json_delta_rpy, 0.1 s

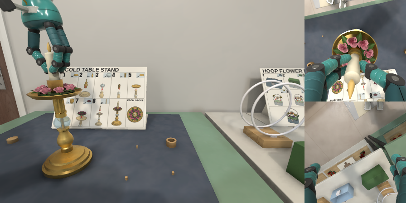R 418 -303 337, 4 -1 -100, 0 100 -1, 126, tips 0 -75 146, 12 74 147, -12 74 147. L 369 450 283, 1 -3 -100, -29 96 -3, 12, tips 0 14 144, 12 -15 146, -12 -14 146. Base. Camera 188 48 295, 82 50 -26, 52 -85 0

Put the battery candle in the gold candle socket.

{"left": {"grip": 0.12, "thumb": {"thumb_x": 0.0, "thumb_y": 1.4, "thumb_z": 0.2}, "index": {"index_x": 0.0, "index_y": -1.2, "index_z": 0.1}, "middle": {"middle_x": 0.0, "middle_y": -1.2, "middle_z": 0.1}}}
